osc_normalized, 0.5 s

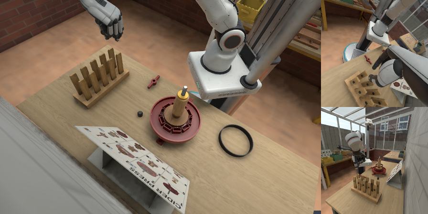R 591 -115 271, 2 -2 -100, -94 35 -2, 11, tips 21 43 176, 22 89 178, 9 62 106, -14 57 94, -30 56 84. Base. Camera 549 617 783, -18 -51 -84, -98 20 8

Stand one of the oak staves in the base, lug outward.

[0.098, -0.166, -0.229, 0.025, 0.021, -0.563, 0.85, 0.000, 0.000, 0.000, 0.000, 0.000, 0.000, 0.000, 0.000, 0.000, 0.000, 0.000, 0.000, 0.000, 0.000, 0.000, 0.000, 0.000, 0.000]
